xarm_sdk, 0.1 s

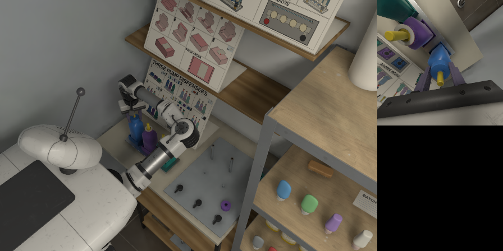R 616 300 175, 0 1 -100, -89 46 0, 42. Base. Camera 5 -603 1423, 46 43 -78, 67 -74 -1
arm.set_servo_cartesian([616.3, 299.5, 174.8, 179.8, 0.4, -117.6])
arm.set_gripper_position(326)
base.move(0.0, 0.0, 0.0)

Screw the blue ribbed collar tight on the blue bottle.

arm.set_servo_cartesian([616.3, 299.6, 173.9, 180.5, 0.6, -144.5])
arm.set_gripper_position(282)
